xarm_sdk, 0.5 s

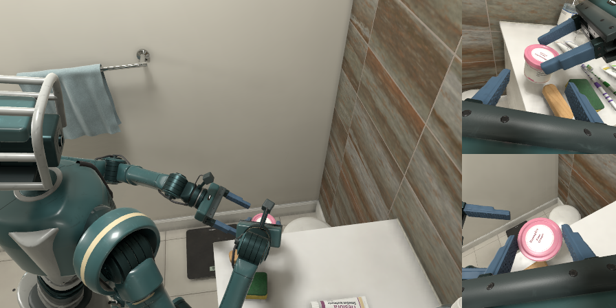R 388 -345 126, 67 34 -65, 46 -89 1, 70. L 371 -277 112, 30 -88 -36, -95 -32 0, 88. Camera -91 -682 1002, 52 47 -71, 63 -78 -6
right.set_servo_cartesian([388.0, -344.6, 125.9, 179.5, -49.2, 27.7])
right.set_gripper_position(540)
left.set_servo_cartesian([371.5, -276.6, 112.1, 180.0, -69.0, -71.3])
left.set_gripper_position(680)

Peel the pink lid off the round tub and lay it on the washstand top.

right.set_servo_cartesian([387.8, -344.3, 126.1, 179.5, -49.2, 27.7])
right.set_gripper_position(456)
left.set_servo_cartesian([379.4, -302.9, 97.6, 179.9, -69.0, -71.2])
